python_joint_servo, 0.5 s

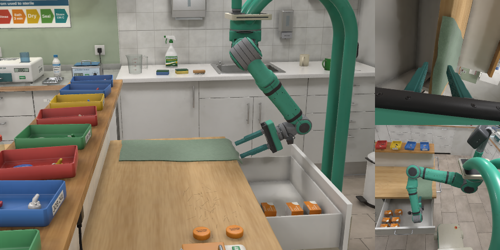R joints -75 99 -140 115 -92 108 99, 153 406 879, 93 -1 -38, 38 0 93, 51. Camera 502 2066 1507, -7 -95 -29, -100 8 -1
arm.servo_j([-1.309, 1.736, -2.447, 2.014, -1.611, 1.879, 1.732])
arm.gripper.move(0.051)

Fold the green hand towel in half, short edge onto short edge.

arm.servo_j([-1.262, 1.788, -2.446, 2.066, -1.622, 1.873, 1.713])
